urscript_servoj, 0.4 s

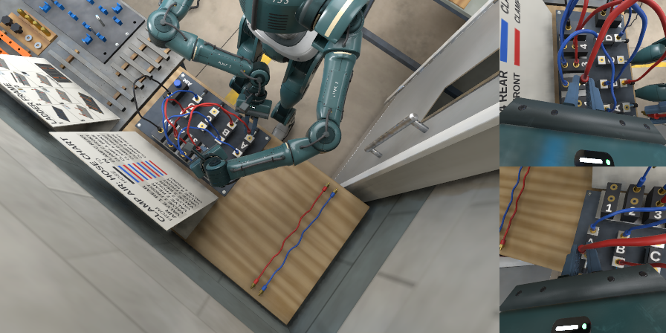R joints 87 -7 -108 104 43 -77 100, 377 153 139, 57 25 -78, 41 -91 0, 14. L joints 79 30 -86 67 118 -73 -74, 543 78 173, -15 -59 -79, -97 25 0, 14. Torso joints 488. Base. Camera 640 366 1208, -15 -12 -98, -62 79 0
servoj([1.5159, -0.1264, -1.8907, 1.8230, 0.7421, -1.3376, 1.7403]) # right
rq_move(222) # right
servoj([1.3875, 0.5214, -1.4967, 1.1709, 2.0637, -1.2692, -1.2975]) # left
rq_move(222) # left
set_torso([0.488])
set_base([0.000, 0.000, 0.0000])

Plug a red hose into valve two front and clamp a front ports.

servoj([1.4297, -0.1405, -1.9683, 1.7676, 0.6471, -1.2957, 1.7687]) # right
rq_move(255) # right
servoj([1.2849, 0.4647, -1.5119, 1.0705, 2.0416, -1.2124, -1.4002]) # left
rq_move(255) # left
set_base([0.000, 0.000, 0.0004])
